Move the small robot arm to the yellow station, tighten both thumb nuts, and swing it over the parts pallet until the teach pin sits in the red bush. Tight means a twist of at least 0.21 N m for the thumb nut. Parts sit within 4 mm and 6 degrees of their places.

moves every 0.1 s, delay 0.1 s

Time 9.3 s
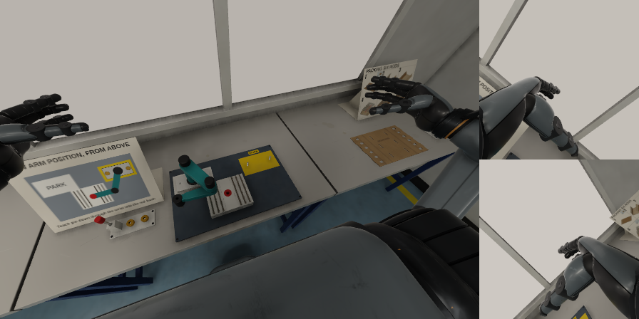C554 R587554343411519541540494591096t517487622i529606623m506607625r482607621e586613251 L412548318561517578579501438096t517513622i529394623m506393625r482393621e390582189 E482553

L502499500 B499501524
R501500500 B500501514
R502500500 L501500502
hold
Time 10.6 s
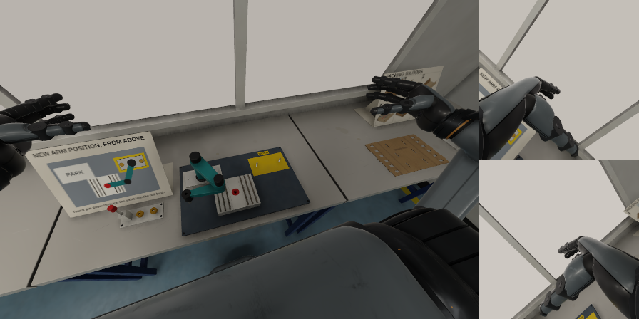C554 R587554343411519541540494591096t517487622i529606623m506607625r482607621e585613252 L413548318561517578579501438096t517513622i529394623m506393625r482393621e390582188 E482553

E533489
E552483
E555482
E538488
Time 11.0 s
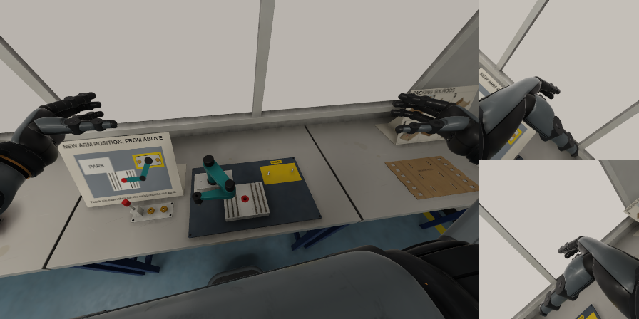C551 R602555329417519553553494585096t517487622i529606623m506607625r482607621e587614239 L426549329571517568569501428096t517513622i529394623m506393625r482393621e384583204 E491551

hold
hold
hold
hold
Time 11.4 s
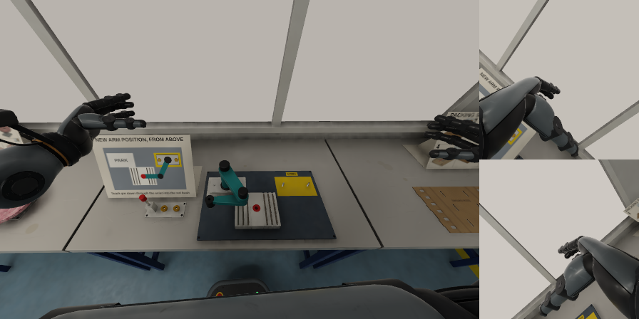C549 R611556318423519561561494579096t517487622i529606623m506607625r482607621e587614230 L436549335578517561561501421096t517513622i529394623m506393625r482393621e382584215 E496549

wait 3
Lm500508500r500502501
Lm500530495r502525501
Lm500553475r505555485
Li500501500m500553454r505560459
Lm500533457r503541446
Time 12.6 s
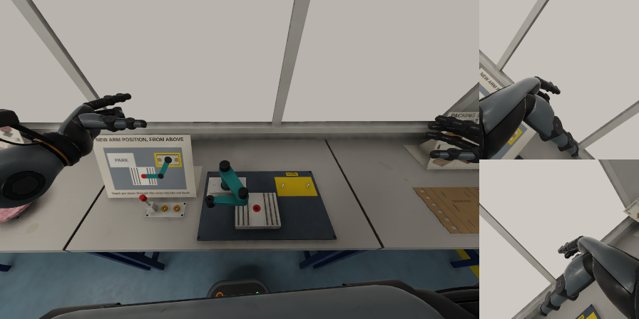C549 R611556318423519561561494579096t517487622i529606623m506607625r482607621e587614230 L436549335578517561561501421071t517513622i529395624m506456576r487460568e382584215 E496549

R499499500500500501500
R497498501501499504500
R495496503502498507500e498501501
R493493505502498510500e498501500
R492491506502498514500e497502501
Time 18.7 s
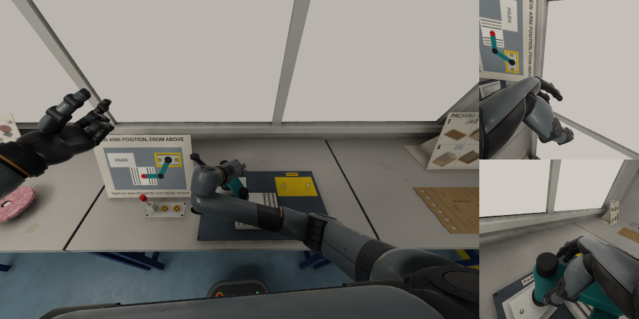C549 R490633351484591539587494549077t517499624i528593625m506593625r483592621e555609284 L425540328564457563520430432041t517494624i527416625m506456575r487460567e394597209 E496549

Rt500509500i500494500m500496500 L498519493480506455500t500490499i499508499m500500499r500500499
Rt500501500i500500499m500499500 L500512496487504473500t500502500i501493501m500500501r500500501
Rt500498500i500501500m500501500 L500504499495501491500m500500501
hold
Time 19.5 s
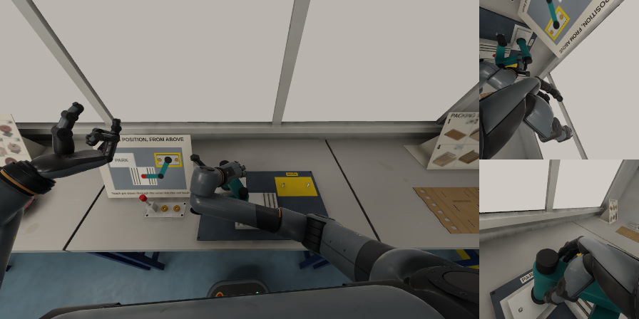C549 R490636350485591538588495548072t517502624i528590625m506591625r483591621e554609283 L423548325532443576458420458036t517489624i527418625m506456575r487460567e400600203 E496549

Rt500509500i499489500m500488500r501488500
Rt500509500i499488500m500488500r501488500
Rt500509500i500500499m500488500r501488500
Rt500498500i500499500m500500499r500495500
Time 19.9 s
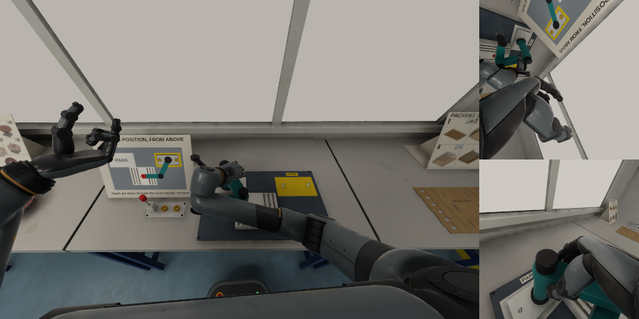C549 R490636350485591538588495547050t517512624i526579625m506578625r485578621e554609283 L423548325532443576458420458036t517490624i527418625m506456575r487460567e400600203 E496549

Rt500511499i500495499m500499499r500499499
Rt501524496i499487498m500496498r500497499
Rt502532493i499483497m500492498
Rt502530493m500491498
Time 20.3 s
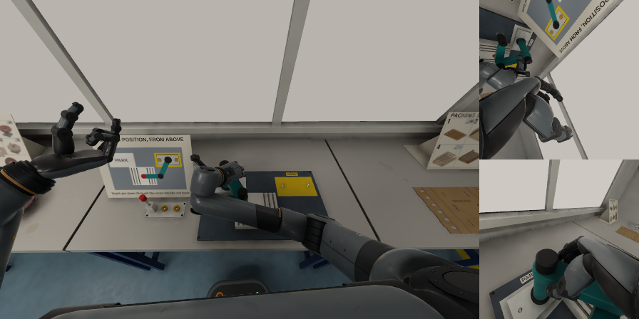C549 R490636350485591538588495548047t517514624i526578625m506577625r485576621e554609283 L423548325532443576458420458036t517490624i527418625m506456575r487460567e400600203 E496549

Rt502532492i498479496m500487497
hold
Rm500488497
hold
L500501500500500499500
R499498500 L500505499496501491500
R500495500 L500508497492502483500
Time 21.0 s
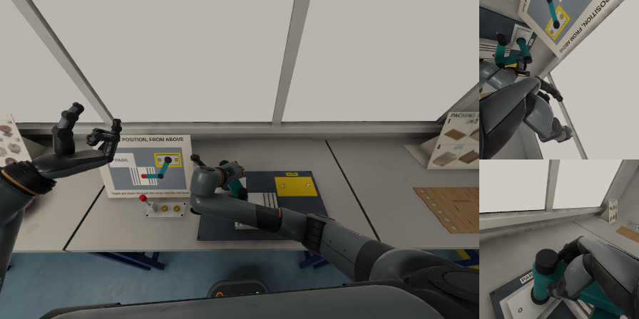C549 R490636350485591538588495547046t517514624i526577625m506576625r485575621e554609283 L423548325530443576456421458036t517490624i527418625m506456575r487460567e400600203 E496549

R500486499 L500510496491502480500
R502477499 L500511496490502479500
R511471498 L500515495486502471500
R525474497 L501519493483503463500
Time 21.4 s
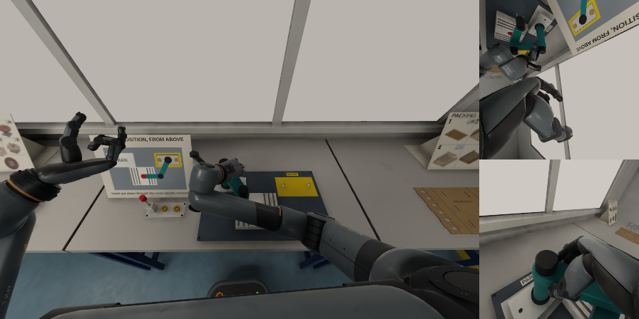C549 R491630350485592537588495548046t515513624i526576625m506576625r485575621e554609283 L423554324515448584430434472036t517490624i527418625m506456575r487460567e404601199 E496549

R540480497t505533492i499482496 L502521492482502460500
R551488498e541502489 L502522494481501460500
R555495498e546500485 L502523495481501460500
R554497498t506534492e545498482 L500524495482500459500
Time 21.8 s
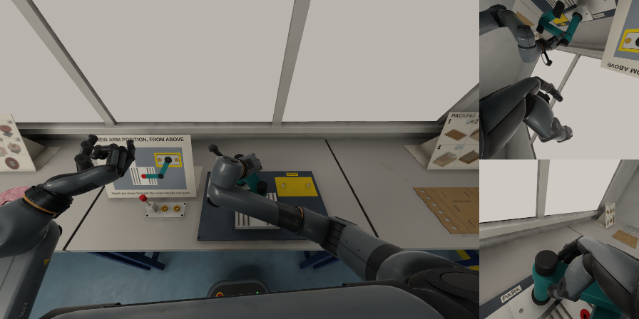C549 R509625350485591538588495548046t515513624i526576625m506576625r485575621e566610281 L422565322492473596403482487036t517490624i527418625m506456575r487460567e409601193 E496549

R553496498e543496480 L499524495483499459500
R553496497e542494477 L499525495483498459500
R553497497e541491475 L499526495483497459500
R553497498500501500500e539488473 L499526496483496459500
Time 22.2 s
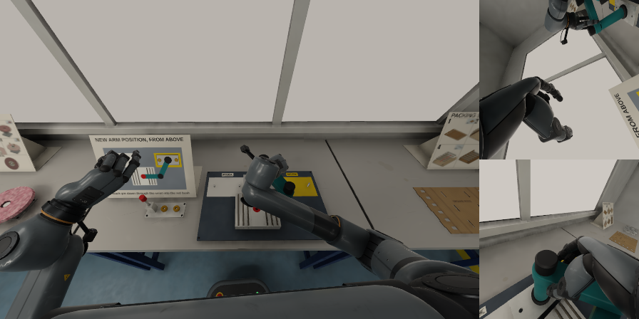C549 R533625349485591538587495548046t516513624i526576625m506575625r485575621e586608271 L422577321484509598410540482036t517490624i527418625m506456575r487460567e416600186 E496549

R553497498e537485472 L499527497483495459500
R553498498e535483470 L498529498483493460500
R551498497e532482470 L498532498483491460500
R548497497e527481471 L498533498484490460500
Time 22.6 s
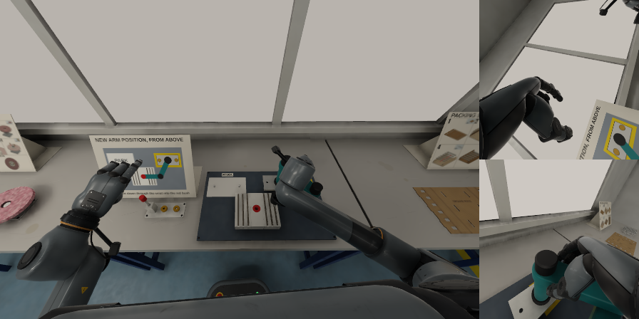C549 R553626349485592537588495548046t516513624i526576625m506575625r485575621e602602258 L421590320490539592445575462036t517490624i527418625m506456575r487460567e420598182 E496549

R541496498e521483476 L498535499484488461500
R532496498e515486482 L498538500483486461500
R521497498e510490488 L499540501482484462500
R512496498e506493492 L499542501481482464500
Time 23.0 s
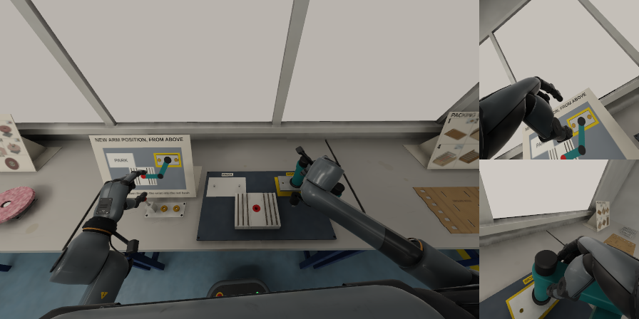C549 R573626348485591537588495548046t516513624i526576625m506575625r485575621e611594248 L421609320509564576512575435036t517490624i527418625m506456575r487460567e426599180 E496549

R505495498t506534492m500490498r500496499e502497497 L499545500480479467500
Re501499499 L500546499478477469500
L501546498476475472500e516518520
L501546496475473476500e498517524
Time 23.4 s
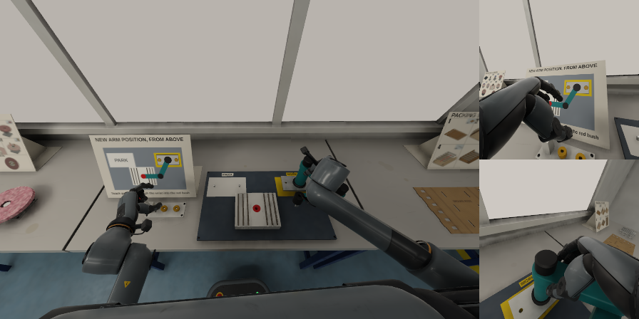C549 R575626348485591538588495548046t517513624i526576625m506575625r485574621e613593246 L422629320524577559565533431036t517490624i527418625m506456575r487460567e435605185 E496549

R499496499 L501542495475474482500e494518528
L502538495477477487500e494517530
L505533501486486493500e496512524
L507528507e500508515
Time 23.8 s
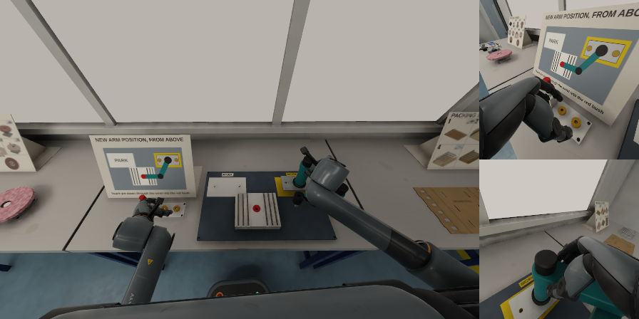C549 R575626348485591538588495548046t517513624i526576625m506575625r485574621e613593246 L424648318527588540589493456036t517490624i527418625m506456575r487460567e435613196 E496549

L505518506499500500500
L502509503
L500504500
L500501499
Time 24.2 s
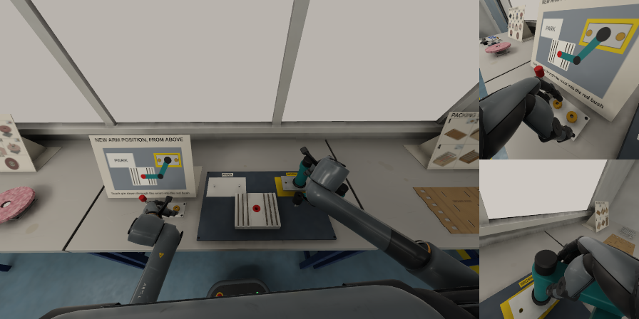C549 R575626348485591538588495548046t517513624i526576625m506575625r485574621e613593246 L426656321527588538590491457036t517490624i527418625m506456575r487460567e435615201 E496549

hold
hold
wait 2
R499495497
L498499498
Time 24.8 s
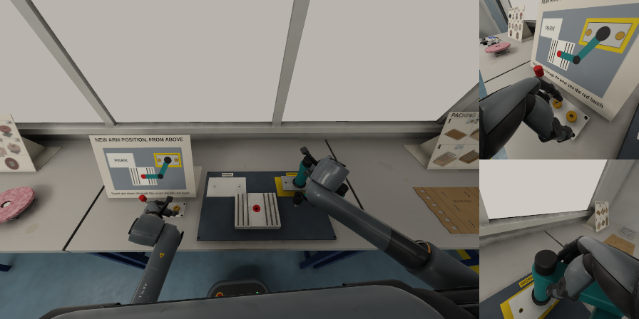C549 R575626348485591538588495548046t517513624i526576625m506575625r485574621e613593246 L426656321527588538590491457036t517490624i527418625m506456575r487460567e435615201 E496549

hold
hold
hold
R500499502502498502500 L500509503t500496500i500504500e492501504
R500502504503496503500 L500518507e491502508
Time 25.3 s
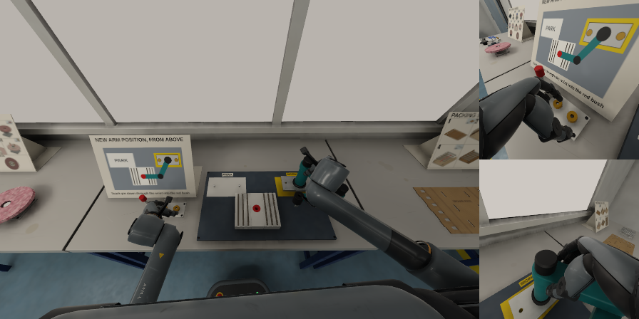C549 R575626348485591538588495548046t517513624i526576625m506575625r485574621e613593246 L426655320527588538590491457036t517490624i527418625m506456575r487460567e435615200 E496549

R499503503 L500521509t500496500i500504500e497504511
R499503500 L501522509t500497500i500505500e495504511
R499504498501500500500 L502517507t500497500i500505500e494503509
R499503497 L501510504t500497500
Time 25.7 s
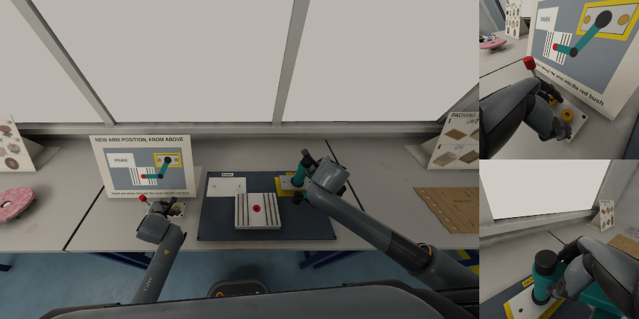C549 R575629350482590539586496551046t517513624i526576625m506575625r485574621e613593244 L427664324527588538590491457030t517486624i526422625m506456575r487460567e432616205 E496549

R500500498 Lt500501500
R500497498 L500501498t500496500i500505499m500500499r500500499
Lt500498500i500500499m500500501r500501500
Lt500497500i500499500m500500501r500501500
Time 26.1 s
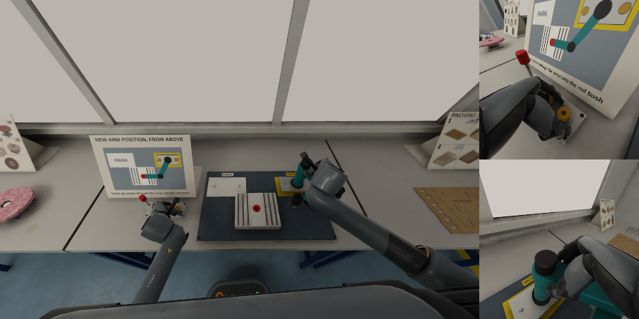C549 R575631349482590540586495551046t517513624i526576625m506575625r485574621e613593244 L427667326527588538590491457026t517484624i526427625m506456575r487460567e431617206 E496549

Rm500490497r499497500 Lm500500501r500500501
hold
Lt500497500i500503500
R499500498 L500499500t500496499i500505499m500500499r500500499
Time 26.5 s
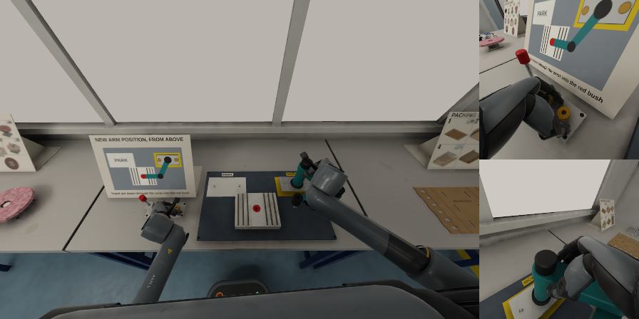C549 R575631349482590540586495551046t517513624i526576625m506575625r485574621e613593243 L427667326527588538590491457024t517481624i526426625m506456575r487460567e432617206 E496549

R499504498 L501499501t500489498i499511498m500500497r500500497
R500506498 Lt500497500i500503500m500500499r500500499
R500505499 Lt500493499i499506499m500500498r500500499
R499501498 Lt500504501i501495501m500500502r500500502
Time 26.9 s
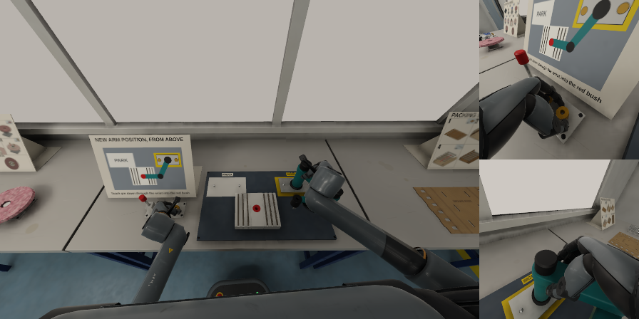C549 R575634349482590540586495551046t517513624i526576625m506575625r485574621e612594243 L428667326527588538590491457014t517475623i525433624m506456574r487460565e432617207 E496549

R499499498 Li500496501
Lt500505501i501495501
L499500500t500502500i500498500
hold
Li500501500
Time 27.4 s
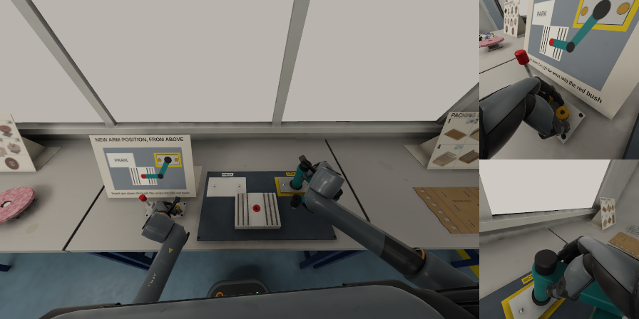C549 R575635350482590540586495551046t518513624i526576625m506575625r485574621e612595243 L428667326527588538590491457020t517479624i526429625m506456575r487460567e432617207 E496549

R499502499t502518498i499491499m500495499r500498500 Lt500494500i500505500
Rt499500500i500499500m500499500r500499500 Lt500495500
Rt500499500i500501500m500501500r500501500 Lt500495500i500506500
Rt500498500i500501500m500501500r500502500 Lt500501500i500505500
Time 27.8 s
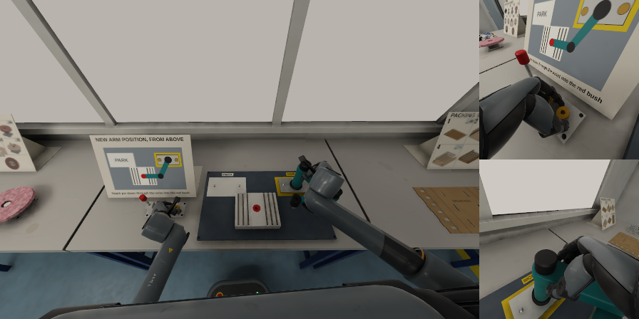C549 R575635350482590540586495551048t518512624i526577625m506576625r485575621e612595244 L428667327527588538590491457014t517475624i525433625m506456575r487460567e432617207 E496549

Rt500498500i500502500m500502500r500503500 Lt500501500i500503500
Rt500498500i500502500m500503500r500503500 Lt501493498i500506498m500500499r500500499
Rt500495499i501508499m500509499r499509500 Lt501485496i499512496m500500497r500500497
Rt500491499i501514499m500514499r499513500 Lt502479495i499516494
